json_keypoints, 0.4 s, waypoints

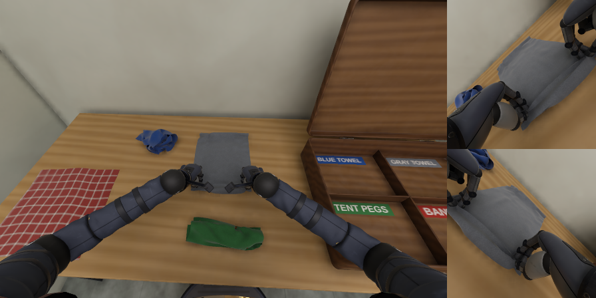R 487 -91 16, 2 1 -100, 99 13 3, 0, tips 15 40 123, 24 53 125, 6 52 124, -10 43 56, -22 42 51. L 495 106 15, 3 -2 -100, -98 22 -3, 0, tips 16 -40 123, 24 -52 125, 6 -51 124, -11 -43 56, -22 -42 51. Base. Head 0 50. Camera 125 0 670, 64 0 -77, 0 -100 0
{"right": {"points": [483.6, -92.3, 135.9, 476.6, -91.9, 15.7, 496.5, -89.3, 16.2], "thumb": [15.3, 40.3, 122.8], "index": [24.1, 53.4, 124.8], "middle": [5.6, 51.6, 123.6], "ring": [-9.8, 42.9, 56.2], "little": [-22.0, 41.6, 50.8]}, "left": {"points": [491.8, 108.0, 135.0, 485.1, 108.0, 14.8, 504.6, 103.6, 15.4], "thumb": [15.9, -40.4, 123.1], "index": [23.8, -51.9, 124.8], "middle": [5.6, -50.9, 124.1], "ring": [-10.6, -43.0, 56.2], "little": [-22.0, -41.9, 51.4]}, "base": [0.0, 0.0, 0.000], "head": [0.000, 0.872]}

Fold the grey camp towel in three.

{"right": {"points": [476.4, -94.5, 132.4, 458.6, -95.3, 12.1, 497.9, -90.2, 12.8], "thumb": [15.4, 28.8, 124.4], "index": [23.9, 64.9, 125.9], "middle": [5.9, 64.4, 125.6], "ring": [-9.7, 40.6, 65.3], "little": [-20.9, 38.7, 59.0]}, "left": {"points": [484.6, 110.3, 132.6, 467.2, 112.9, 12.3, 505.6, 104.3, 13.0], "thumb": [15.0, -29.3, 123.8], "index": [23.8, -64.7, 125.1], "middle": [6.8, -64.8, 124.9], "ring": [-10.5, -40.4, 65.4], "little": [-20.8, -39.3, 58.5]}, "base": [0.9, 0.0, 0.000], "head": [0.000, 0.875]}
